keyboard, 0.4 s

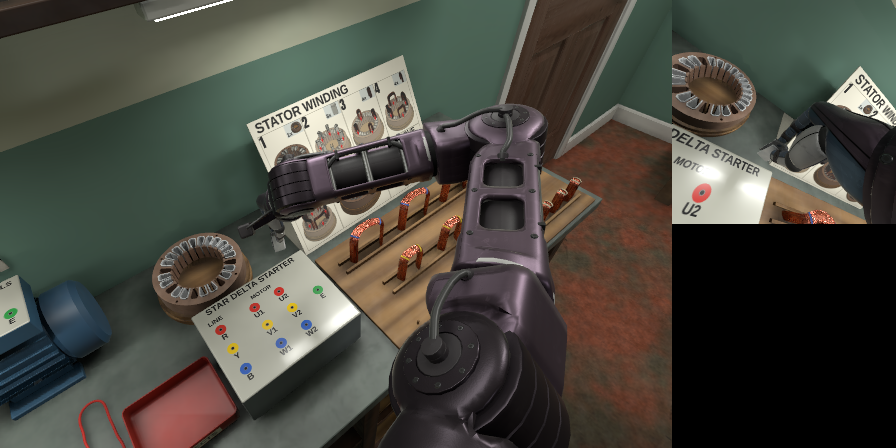R -127 518 452, 0 100 -1, -50 0 86, 1, tips 13 28 104, 14 48 105, 5 36 57, -8 34 50, -18 33 46. Base. Camera 674, -3 74 67, 100 4 0

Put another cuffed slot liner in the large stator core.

> a36 f3 w3 e10 l1 x1
